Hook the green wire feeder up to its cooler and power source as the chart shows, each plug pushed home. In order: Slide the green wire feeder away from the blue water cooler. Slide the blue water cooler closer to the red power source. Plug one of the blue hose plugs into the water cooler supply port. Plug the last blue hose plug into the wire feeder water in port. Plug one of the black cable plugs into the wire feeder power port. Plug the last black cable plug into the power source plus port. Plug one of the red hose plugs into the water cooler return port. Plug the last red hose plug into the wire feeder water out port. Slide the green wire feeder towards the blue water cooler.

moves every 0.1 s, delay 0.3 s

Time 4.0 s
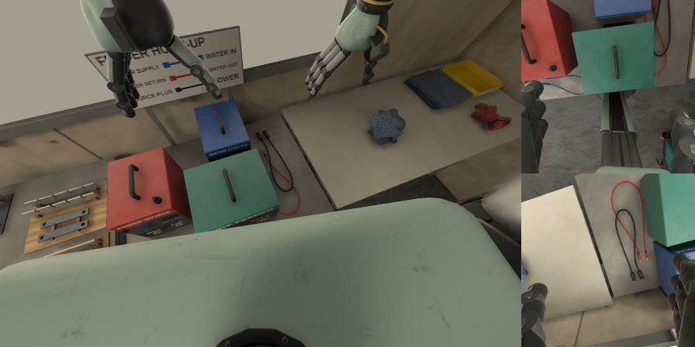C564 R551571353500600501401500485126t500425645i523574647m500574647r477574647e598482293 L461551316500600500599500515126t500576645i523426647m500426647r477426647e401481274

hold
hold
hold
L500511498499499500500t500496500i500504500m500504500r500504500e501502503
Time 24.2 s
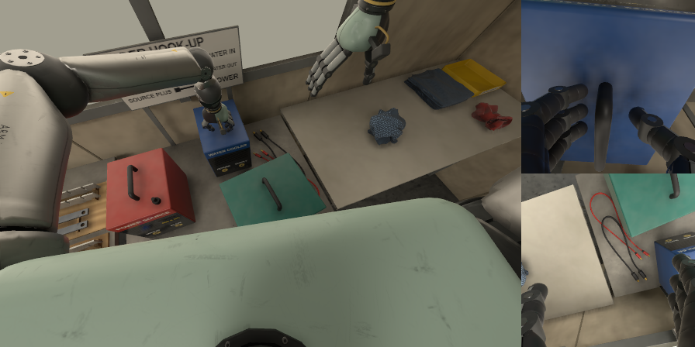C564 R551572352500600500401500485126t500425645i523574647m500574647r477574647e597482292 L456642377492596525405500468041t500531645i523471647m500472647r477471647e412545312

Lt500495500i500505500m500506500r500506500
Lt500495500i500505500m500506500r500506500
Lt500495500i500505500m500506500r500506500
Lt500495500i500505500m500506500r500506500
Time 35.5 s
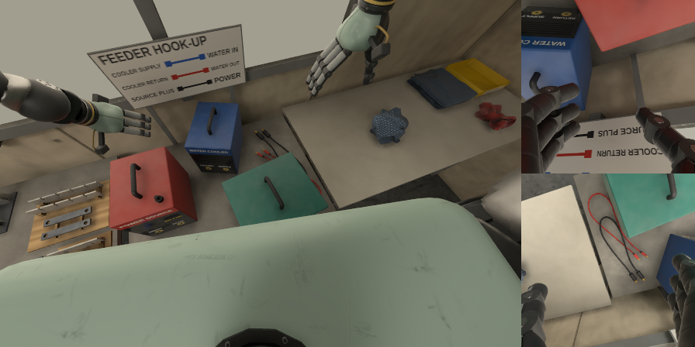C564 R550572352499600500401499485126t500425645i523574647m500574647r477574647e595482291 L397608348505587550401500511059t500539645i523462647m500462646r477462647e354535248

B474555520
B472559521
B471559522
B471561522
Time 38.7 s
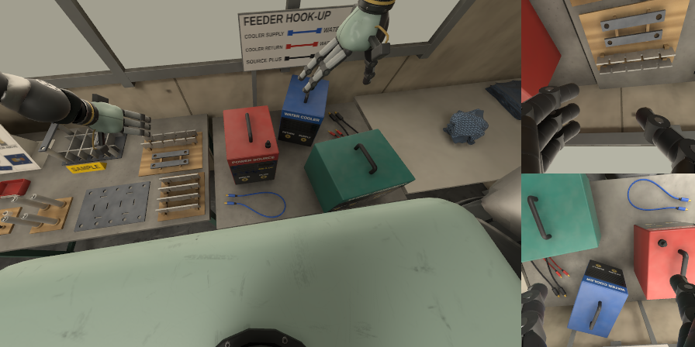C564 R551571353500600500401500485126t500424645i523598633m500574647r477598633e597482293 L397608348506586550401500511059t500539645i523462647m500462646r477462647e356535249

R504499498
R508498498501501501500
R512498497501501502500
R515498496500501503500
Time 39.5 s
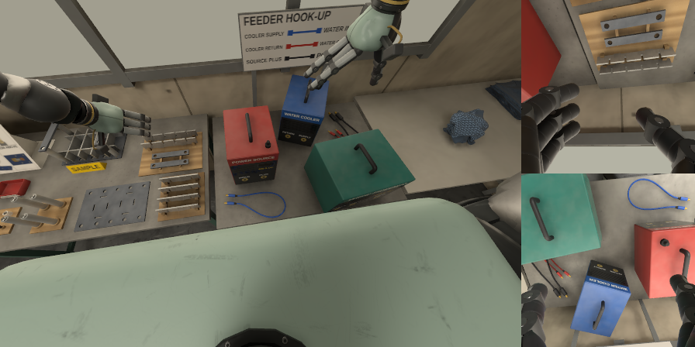C564 R556571352497600501401497486126t500424645i523602629m500574647r477602629e601483290 L397608348506586550401500511059t500539645i523462647m500462646r477462647e356535249

R523502490501501506500e524512483
R522504488501500507500e526514482
R521507487501500509500e528518481
R518510486501500510500e527522481
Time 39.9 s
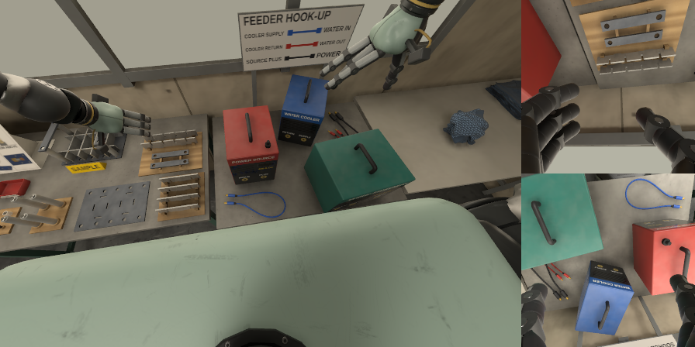C564 R565570349489599503401489489126t500424645i523602629m500574647r477602629e611486283 L397608348506586550401500511059t500539645i523462647m500462646r477462647e356535249

R514513485501499511500e528527481
R510514486501499511500e527532483
R506515487501499512500e525535485
R502518489502499513500e524539486
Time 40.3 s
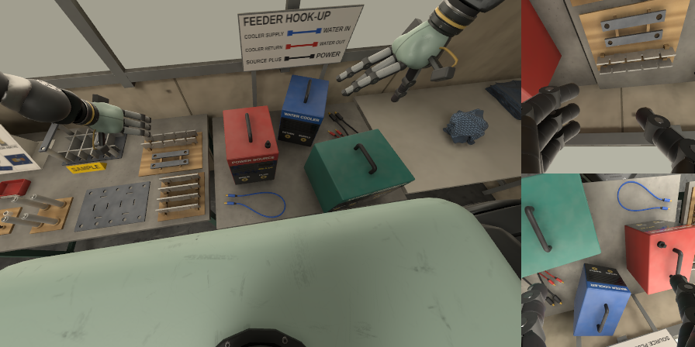C564 R573575344475597504404475488126t500424645i523602629m500574647r477602629e623494273 L397608348506587550401500511059t500539645i523462647m500462646r477462647e356535249

R497520492502499513500
R492521495502500513500
R486522498502500513500
R479523500501499513500e510551505
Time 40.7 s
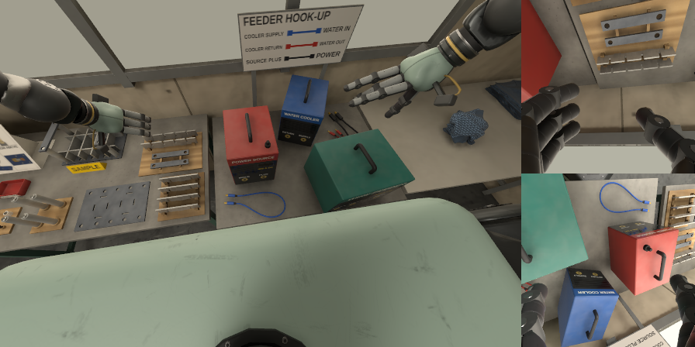C564 R574582339457590506411458485126t500424645i523603629m500574647r477603629e635511265 L397608348506586550401500511059t500539645i523462647m500462646r477462647e356535249

R473522502501498513500e505550510
R466521502501496512500e501552515
R457518502501494511500e494552523
R449517502501492510500e488552531
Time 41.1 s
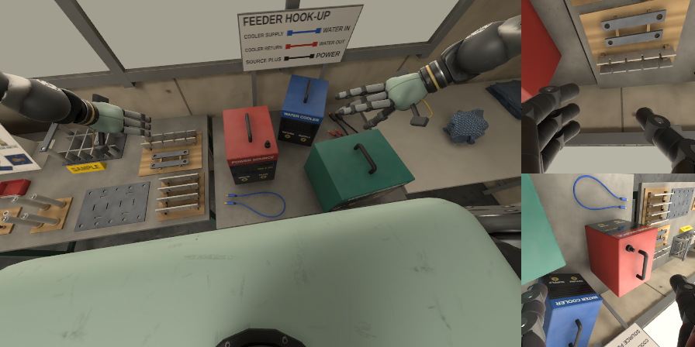C564 R566591340440579507421441483126t500424645i523603629m500574647r477603629e641532265 L397608348506586550401500511059t500539645i523462647m500462646r477462647e356535249

R442513501502490509500e483545536
R439509498503489508500e478538540
R435505494503487506500e473531543
R433502490504485504500e468525546
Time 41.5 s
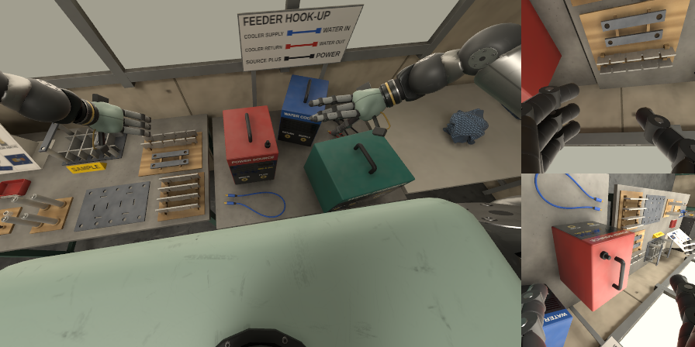C564 R546599341427568501434429475126t500424645i523603629m500574647r477603629e639554274 L397608348506586550401500511059t500539645i523462647m500462646r477462647e356535249

R435500486505484502500e464517547
R436499482506483501500e460511547
R440498479507483499500e459501545
R444499476508482497500e456494544
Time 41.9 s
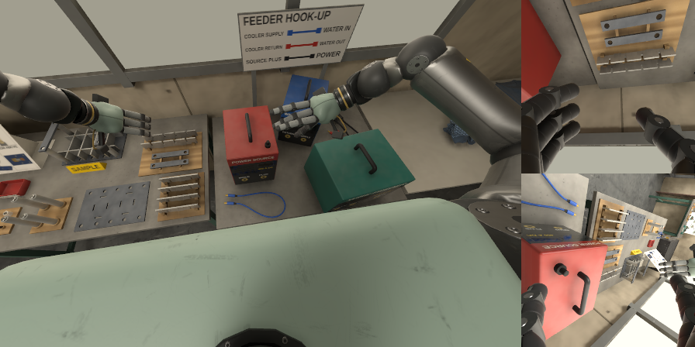C564 R518602338423563489446426459126t500424645i523603629m500574647r477603629e629568292 L397608348506587550401500511059t500539645i523462647m500462646r477462647e356535249

R450500474509482496500e456488540
R457501474510483495500e455484536
R462503474511484494500e456479532
R469505476512485493500e457476527
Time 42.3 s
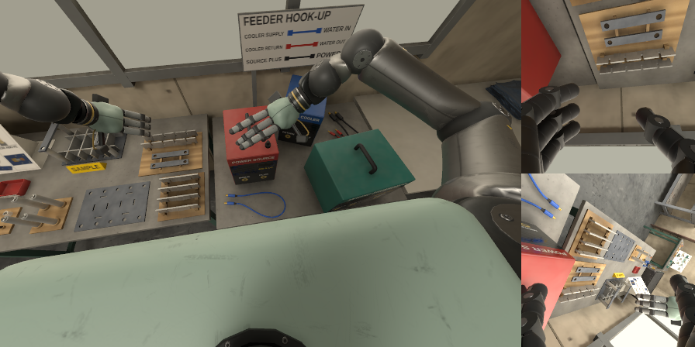C564 R493602329429567476458433438126t500424645i523603629m500574647r477603629e611569312 L397608348506586550401500511059t500539645i523462647m500462646r477462647e356535249

R475507478512485492500e457474523
R481508480512486491500e458473519
R486509484512488491500e462472514
R490510487512489492500e465472511
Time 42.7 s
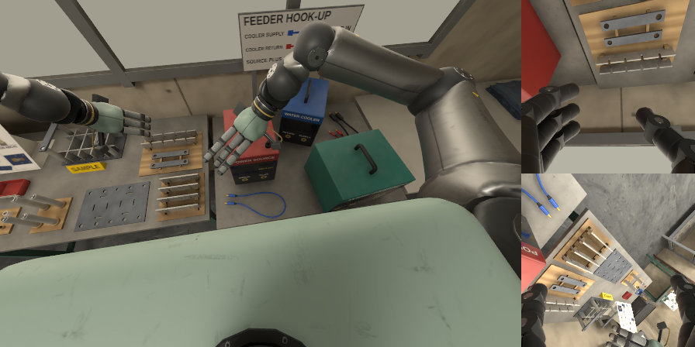C564 R477604319443578472470449419126t500424645i523603629m500574647r477603629e593561326 L398608348506586550401500511059t500539645i523462647m500462646r477462647e356535249

R494510490511490492500e468474508
R498509492511490492500e470474505
R500509495510491492500e472476503
R501508497509493493500e475480501
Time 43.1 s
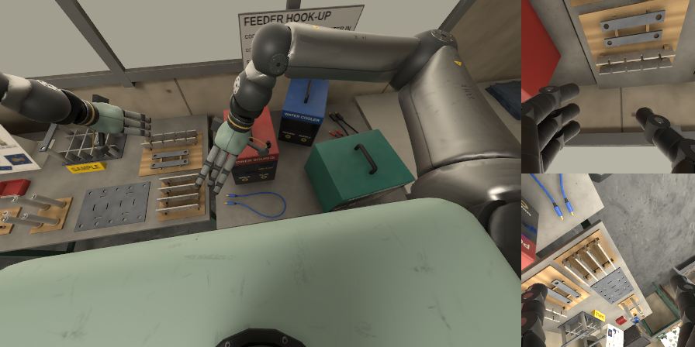C564 R471609313459588478480468407126t500424645i523603629m500574647r477603629e576548333 L398608348506586550401500511059t500539645i523462647m500462646r477462647e357535249

R501507499509494494500e478483500
R502505500508495495500e482483499
R503504500506496496500e487488499
R503502500504497497500e490491499
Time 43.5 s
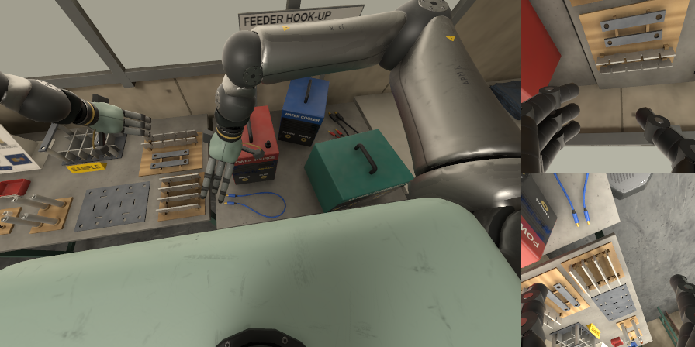C564 R471614311472595487489483402126t500424645i523603629m500574647r477603629e564538334 L398608348506586550401500511059t500539645i523462647m500462646r477462647e357535249

R502501500503498498500
hold
R502500499
hold
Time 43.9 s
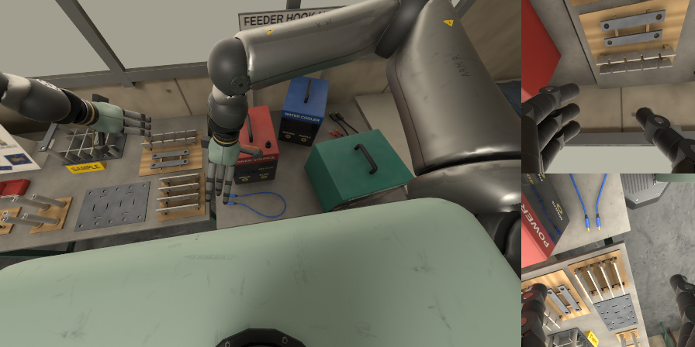C564 R471615312478597493494492400126t500424645i523603629m500574647r477603629e558533334 L398608348506586550401500511059t500539645i523462647m500462646r477462647e357535249

hold
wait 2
R501499498
R502499497
hold
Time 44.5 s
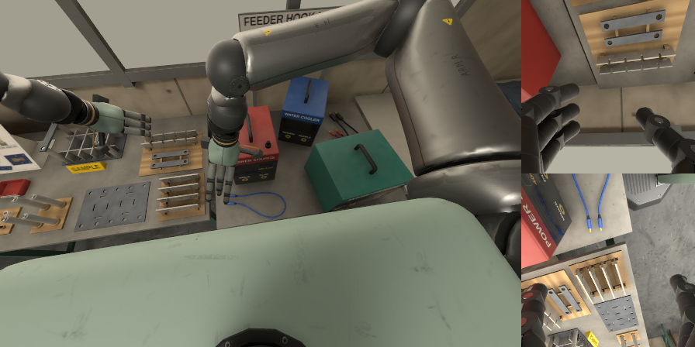C564 R472616312478597494495493400126t500424645i523603629m500574647r477603629e557532334 L398608348506586550401500511059t500539645i523462647m500462646r477462647e357535249

hold
R501510499t500501500
R501523498t500504500m500496500
R501535498t500507500m500493500
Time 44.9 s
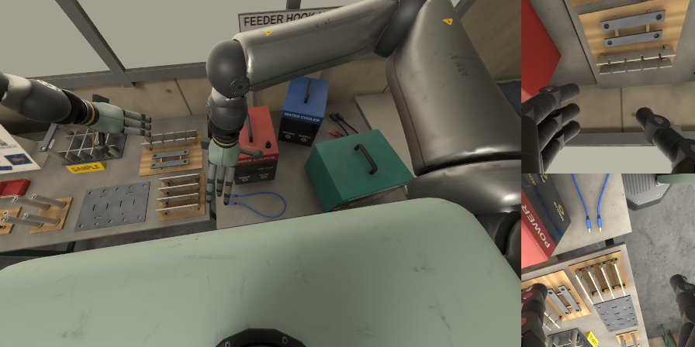C564 R472616312478597494495493400126t500424645i523603629m500574647r477603629e557532334 L398608348506586550401500511059t500539645i523462647m500462646r477462647e357535249

R501542499t500510500m500490500
R502545499t500511500m500489500e496527502
R502546499t500509500m500489500e495526500
R502547499t500508500m500489500
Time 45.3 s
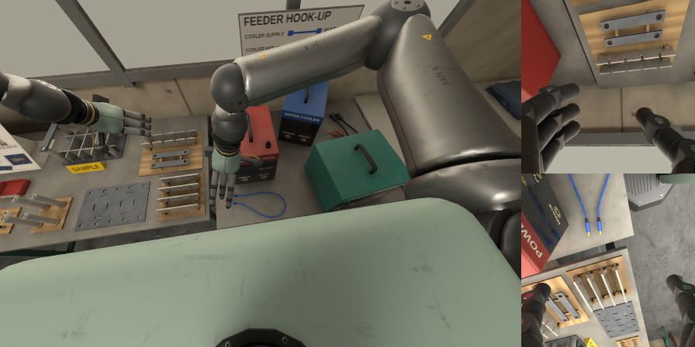C564 R472627312479597494495493400121t500429645i523603629m500568647r477603629e556538335 L398608348506586550401500511059t500539645i523462647m500462646r477462647e357535249

R502548499t500506499m500489499
R502548499t500506499m500489499
R502550498t500506499m500489498
R502550498t500507500m500489494
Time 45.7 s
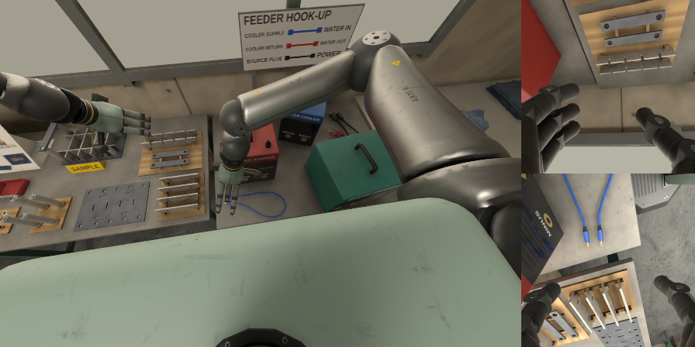C564 R472647312479597494495492400097t500440646i523603629m500555647r477603629e554550335 L398608348506586550401500511059t500539645i523462647m500462646r477462647e357535249

R501549499t500508500m500489490e494528493
R501548500t500509499m500489486
R501547500t500510496m500490489
R502542500t500510494m500490494
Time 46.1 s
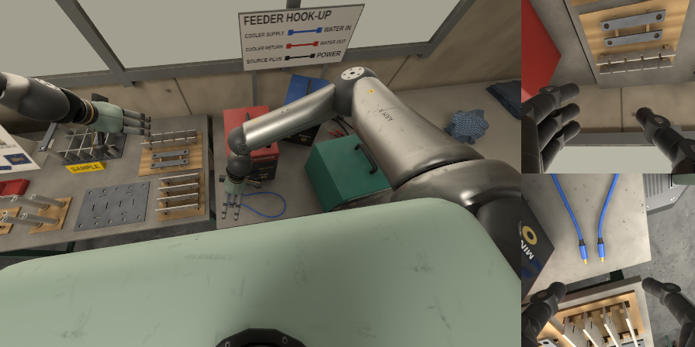C564 R472669311479598494495492400077t500446645i523603629m500541643r477603629e552565332 L398608348506586550401500511059t500539645i523462647m500462646r477462647e357535249

R502535500t500509491m500489498
R502528499t500509488m500489500
R502519499t500510489m500495500
R502509499t500509493m500495500
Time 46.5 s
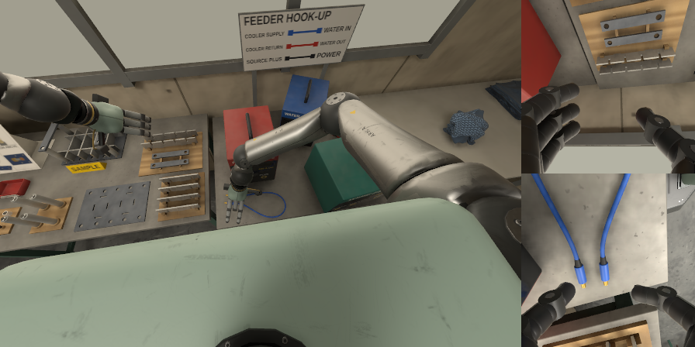C564 R472689312479598494495493400053t500458641i523603629m500529631r477603629e549577329 L398608348506586550401500511059t500539645i523462647m500462646r477462647e357535249

Rt500508497
Rt500506499
Rt500506500
Rt500507500
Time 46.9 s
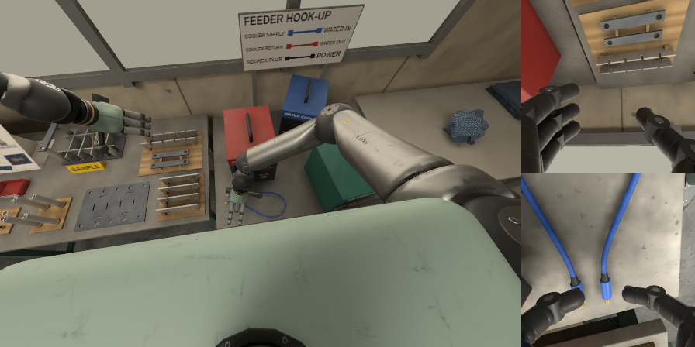C564 R472697312478597494495493400033t500469629i523603629m500520631r477603629e548582326 L398608348506586550401500511059t500539645i523462647m500462646r477462647e357535249

Rt500505500
R500499499t500504500
R500499500t500500499i500500501m500497499r500500501
Rt500503498i500496504m500492496r500496504
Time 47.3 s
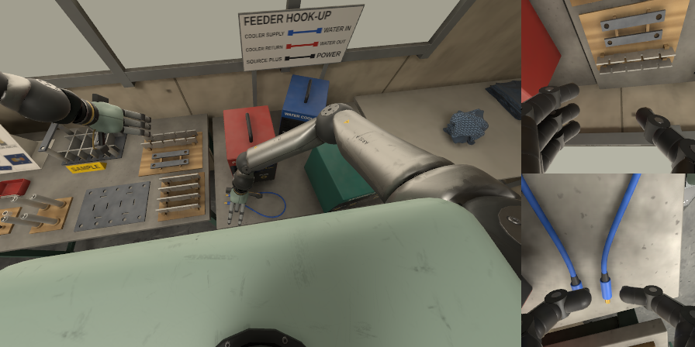C564 R472697312478597494495493400024t500477629i523603629m500518631r477603629e548582326 L398608348506586550401500511059t500539645i523462647m500462646r477462647e357535249

Rt500502500i500499500m500501500r500499500
R501499499
Ri500502498m500505502r500502498
R499503499i500504496m500502501r500504496
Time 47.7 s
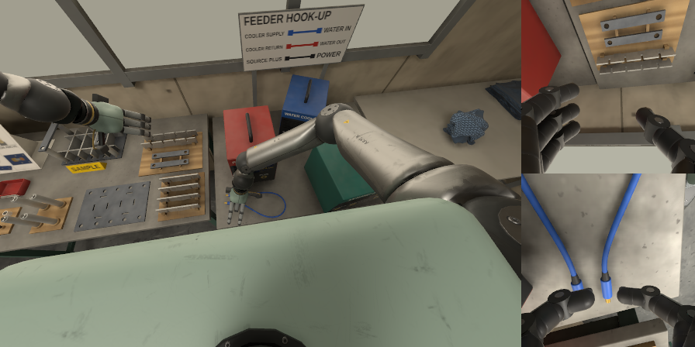C564 R472697312478597494495493400018t500478628i523601630m500514629r477601630e548582326 L398608348506586550401500511059t500539645i523462647m500462646r477462647e357535249

R496511498i500504496r500504496
R494516496
R494517496
R496516498
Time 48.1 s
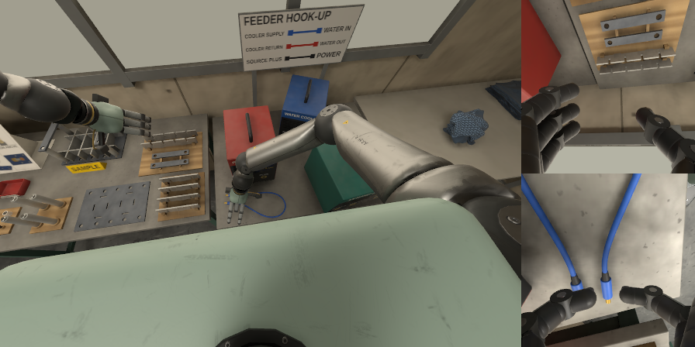C564 R471698312478597494495493400021t500480629i523599632m500518631r477599632e547583326 L398608348506586550401500511059t500539645i523462647m500462646r477462647e357535249

R499513498
R501509498i500504496r500504496e493503497
R501505494e495502498
R499503492
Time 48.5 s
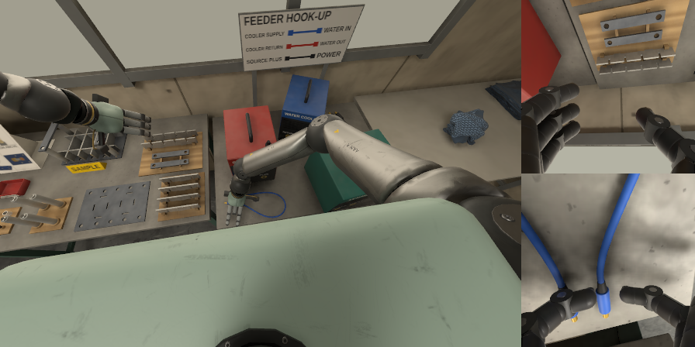C564 R469705311478597494495493400021t500480629i523598633m500519631r477598633e543588322 L398608348506586550401500511059t500539645i523462647m500462646r477462647e357535249

R496503490
R493501490i500504496r500504496
R494500490
R496500490
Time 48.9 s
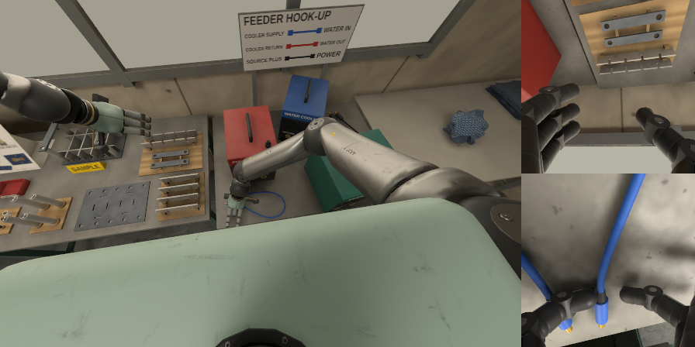C564 R468708309478597494495493400021t500480629i523598633m500519631r477598633e542589321 L398608348506586550401500511059t500539645i523462647m500462646r477462647e357535249

R498500491
R499498493i500504496r500504496
R501493496
R502487499
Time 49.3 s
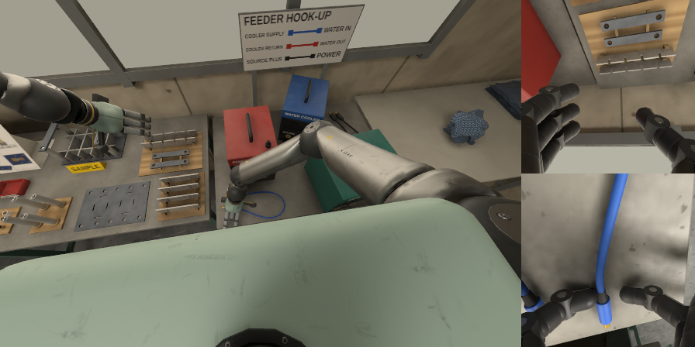C564 R466708305478597494495493400021t500480629i523598633m500519631r477598633e540590320 L398608348506586550401500511059t500539645i523462647m500462646r477462647e357535249

R502482502500501500500
R503481507501504499500i500504496r500504496
R506484515501510499500
R508488521502514499500
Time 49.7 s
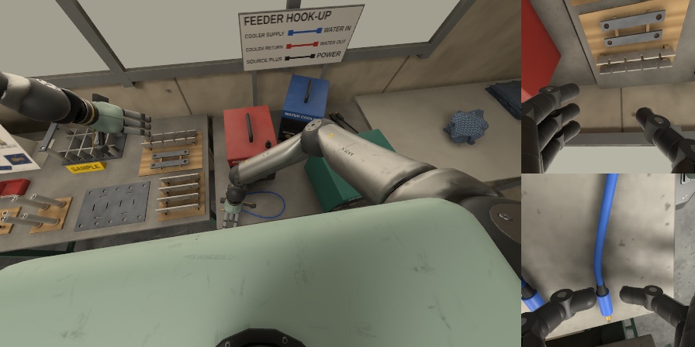C564 R466704304478597494494493400021t500480629i523598633m500519631r477598633e540589321 L398608348506586550401500511059t500539645i523462647m500462646r477462647e357535249

R508492524502516498500
R507496522502516498500
R506498518501514498500i500504496r500504496
R505498514501511498500e498499500
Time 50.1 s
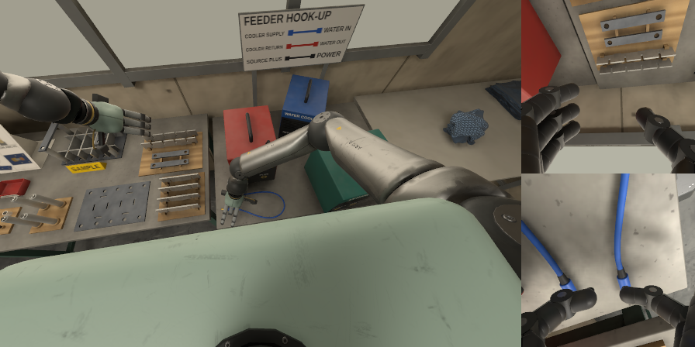C564 R468698311480598500479495402021t500480629i523597634m500519631r477597634e544586323 L398608348506586550401500511059t500539645i523462647m500462646r477462647e357535249

R504498511501508499500e497497501
R502498507501505500500
Ri500504497r500504497
hold
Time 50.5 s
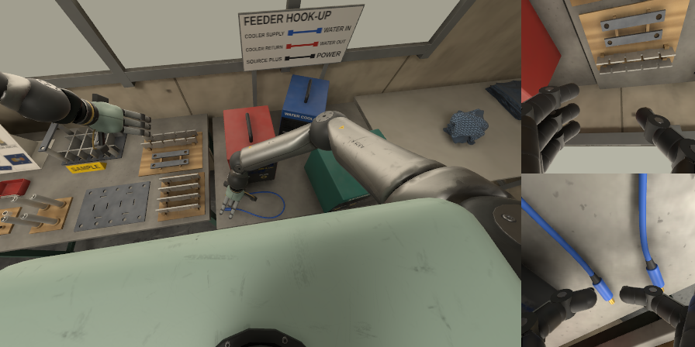C564 R470698319483598505460498408021t500480629i523597634m500519631r477597634e545586324 L398608348506586550401500511059t500539645i523462647m500462646r477462647e357535249

hold
R499507500500501500500i500504496r500504496
R498515501500502500500i500504497r500504497
R498518502
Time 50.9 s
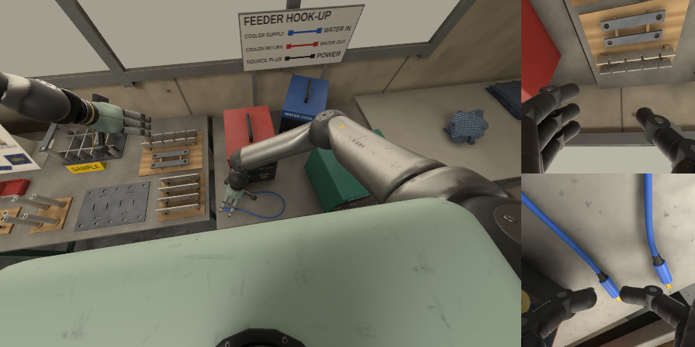C564 R470697320483598506457498410021t500480629i523599632m500519631r477599632e545585324 L398608348506586550401500511059t500539645i523462647m500462646r477462647e357535249

R499516502501501500500
R499512501
R501509500
R502507497500498500500
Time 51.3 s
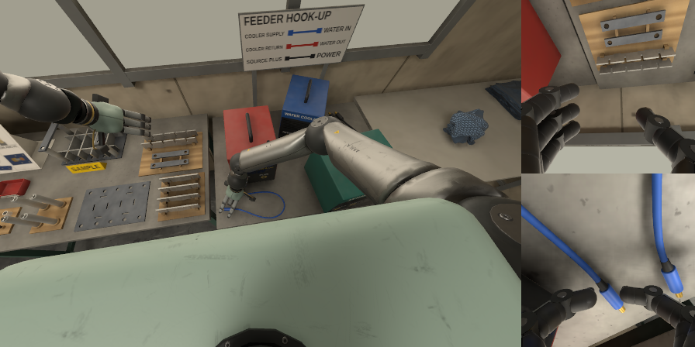C564 R469704321483598506456498410021t500480629i523602630m500519631r477602630e543589322 L398608348506586550401500511059t500539645i523462647m500462646r477462647e357535249

R502504493500494500500
R501502492500490500500
R501501494500488500500
R501501494500487500500
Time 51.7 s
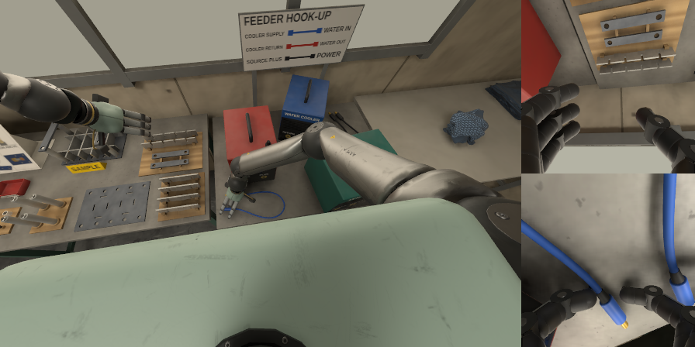C564 R469708321483598506457498410021t500480629i523603629m500519631r477603629e541591320 L398608348506586550401500511059t500539645i523462647m500462646r477462647e357535249

R502502494500487500500
R501502496500492500500
Rt500499501
Ri500499501
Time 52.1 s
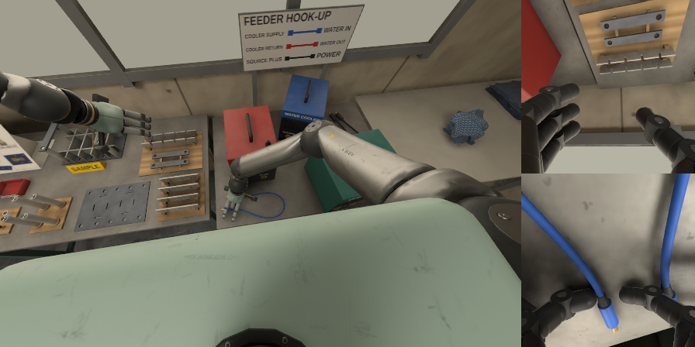C564 R469708318483598503475499403020t500480628i523603629m500518630r477603629e540590320 L398608348506586550401500511059t500539645i523462647m500462646r477462647e357535249

R502501498m500502501
hold
R501501499500499500500t500501501m500499501
R499501501500497500500t500504501m500496501
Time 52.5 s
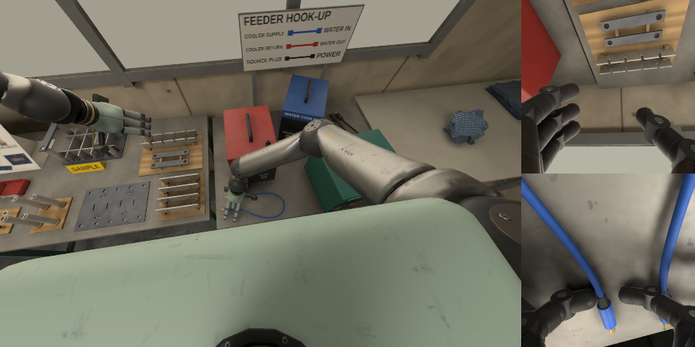C564 R469709318483598502479499402019t500480628i523603628m500517630r477603629e539590321 L398608348506586550401500511059t500539645i523462647m500462646r477462647e357535249

R497501504500496501500
R498501504500497501500t500504501m500495501
Rt500503501m500495501
R501501501
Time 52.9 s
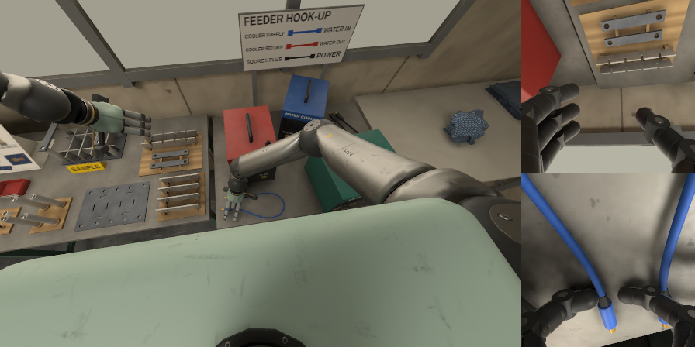C564 R468708318483598501482498402016t500482628i523603629m500516630r477603629e539589321 L398608348506586550401500511059t500539645i523462647m500462646r477462647e357535249

R501500500t500503500m500495500
R501497500t500498500m500499500
R501493500t500505496i500497503m500489493r500497503
R501487500t500513492i500494505m500478485r500494505
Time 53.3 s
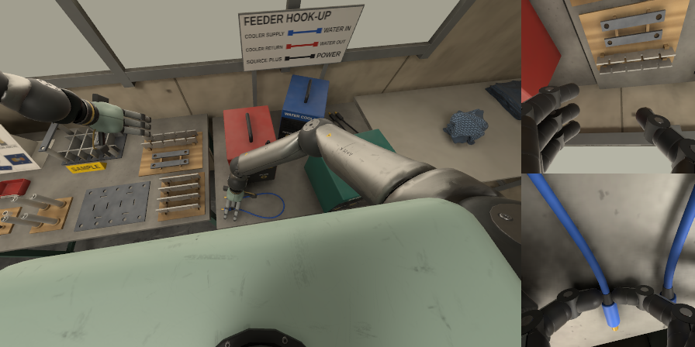C564 R468708319482598501484498401007t500486628i523603629m500511630r477603629e538589321 L398608348506586550401500511059t500539645i523462647m500462646r477462647e357535249

R501483500t500512493i500494505m500481487
R501479499t500508496i500494505m500488493r500494505e500486508
R501479498t500508496i500494505m500487493r500494505e500486507
R501487498i500494505r500494505e500492504
